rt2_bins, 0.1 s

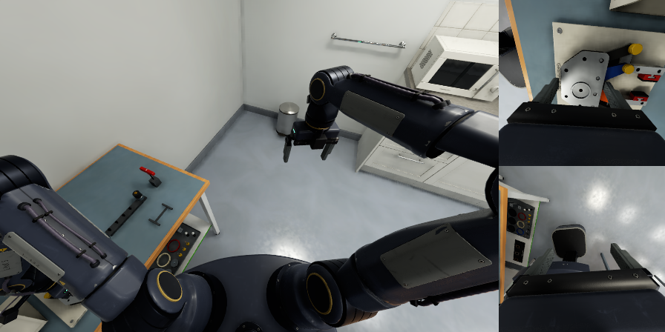R 394 -206 370, 0 0 -100, 0 -100 0, 110. L 154 570 44, -1 0 -100, 50 87 -1, 88. Base. Camera 48 -5 774, 62 -5 -78, -8 -100 0

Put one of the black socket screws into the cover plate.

0 128 128 128 128 128 128 0 128 128 132 128 128 128 36 128 128 128
